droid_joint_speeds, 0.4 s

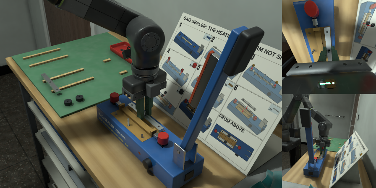R joints -76 51 69 0 60 71, 266 560 71, 0 0 -100, -8 100 0, 15. Torso joints 472. Base. Camera 816 198 571, -70 45 -55, 53 85 1

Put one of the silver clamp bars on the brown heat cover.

[0.00, 0.00, 0.00, 0.00, 0.00, 0.00, 0.72, 0.000, 0.000, 0.000, 0.000]
